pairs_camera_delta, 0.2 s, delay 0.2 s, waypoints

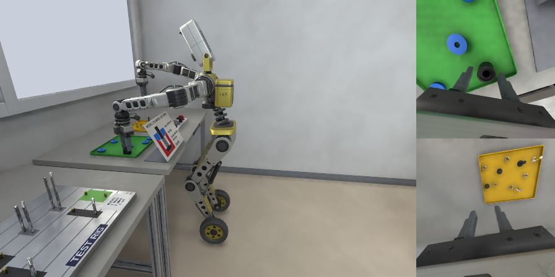R -472 -324 1577, -1 94 34, -5 34 -94, 40. L -410 42 1078, 0 94 34, 69 25 -67, 56. Base. Camera 449, 0 -94 -34

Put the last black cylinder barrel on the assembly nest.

R: position x=+1 y=+0 z=-1 rotation rx=-0.2 ry=+0.5 rz=+0.1 | L: position x=+0 y=+11 z=+4 rotation rx=+0.0 ry=+0.0 rz=+0.1 | base forward=-1 left=+0 turn_left=+0.0
